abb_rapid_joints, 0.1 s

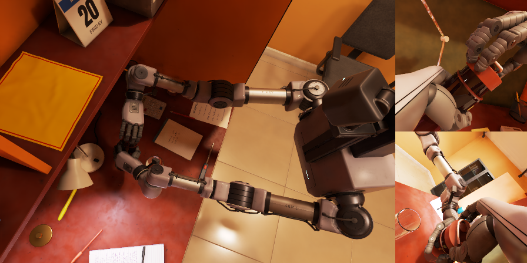R joints 75 8 35 67 -97 -95, 717 -155 241, 30 44 -85, -18 90 40, 53, tips 14 16 124, 24 83 125, 5 84 125, -13 76 122, -34 77 110. L joints 59 -20 35 53 -41 -9, 744 -146 160, 3 -86 -51, -94 14 -30, 25, tips 16 -22 123, 22 -66 124, 5 -60 122, -12 -64 120, -34 -76 108. Torso joints 339. Base. Camera 616 215 1125, -16 -39 -91, -99 8 14
T_ROB_R: MoveAbsJ [74.6,7.6,34.6,66.9,-96.9,-94.8], vmax, fine, tool0;
T_ROB_R: g_MoveTo 52.6;
T_ROB_R: Set_thumb [14.3,16.0,124.2];
T_ROB_R: Set_index [23.8,82.8,125.3];
T_ROB_R: Set_middle [5.0,84.4,125.4];
T_ROB_R: Set_ring [-13.3,75.7,121.8];
T_ROB_R: Set_little [-34.4,77.2,109.6];
T_ROB_L: MoveAbsJ [59.2,-19.6,35.0,52.5,-40.6,-9.2], vmax, fine, tool0;
T_ROB_L: g_MoveTo 25.5;
T_ROB_L: Set_thumb [15.8,-22.2,122.6];
T_ROB_L: Set_index [22.2,-65.8,124.1];
T_ROB_L: Set_middle [5.0,-59.7,122.1];
T_ROB_L: Set_ring [-12.3,-63.7,120.0];
T_ROB_L: Set_little [-34.2,-76.3,108.1];
Set_torso [339.1];
Set_base [0.0,0.0,0.0];

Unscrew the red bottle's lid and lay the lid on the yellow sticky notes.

T_ROB_R: MoveAbsJ [74.6,7.8,35.5,67.2,-97.4,-94.1], vmax, fine, tool0;
T_ROB_R: g_MoveTo 37.5;
T_ROB_R: Set_thumb [19.1,55.0,111.3];
T_ROB_R: Set_index [21.8,58.2,120.6];
T_ROB_R: Set_middle [5.0,69.0,122.4];
T_ROB_R: Set_ring [-13.3,73.7,121.8];
T_ROB_R: Set_little [-34.8,76.9,109.6];
T_ROB_L: MoveAbsJ [59.4,-19.6,34.8,52.4,-40.5,-9.3], vmax, fine, tool0;
T_ROB_L: g_MoveTo 10.7;
T_ROB_L: Set_thumb [17.9,-49.0,116.5];
T_ROB_L: Set_index [21.2,-48.1,119.3];
T_ROB_L: Set_middle [5.0,-59.5,122.1];
T_ROB_L: Set_ring [-13.3,-60.4,119.1];
T_ROB_L: Set_little [-39.2,-72.3,108.1];
Set_base [0.1,0.2,0.0];
